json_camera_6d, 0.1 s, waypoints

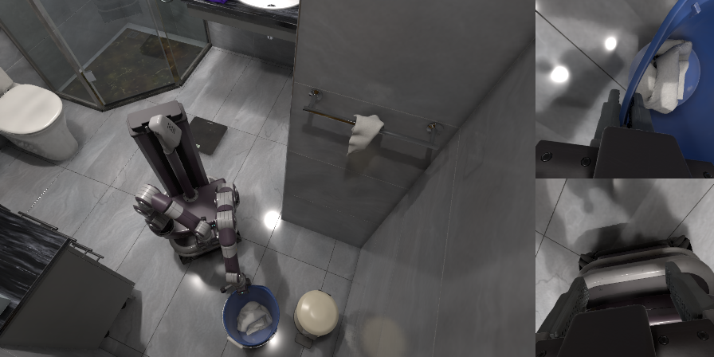R -298 341 1613, 0 50 87, -92 34 -19, 94. L -111 583 1649, 22 55 80, 20 78 -59, 14. Camera 1950, 0 -50 -87
{"right": {"position": [-0.298, 0.341, 1.613], "rotation": [0.391, 0.797, -0.461, -0.920, 0.340, -0.194], "gripper": 0.094}, "left": {"position": [-0.111, 0.583, 1.649], "rotation": [0.956, -0.288, -0.061, 0.198, 0.781, -0.592], "gripper": 0.014}}

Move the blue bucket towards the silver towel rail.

{"right": {"position": [-0.297, 0.340, 1.613], "rotation": [0.391, 0.795, -0.463, -0.920, 0.339, -0.194], "gripper": 0.094}, "left": {"position": [-0.092, 0.532, 1.676], "rotation": [0.943, -0.332, -0.033, 0.247, 0.761, -0.600], "gripper": 0.000}}
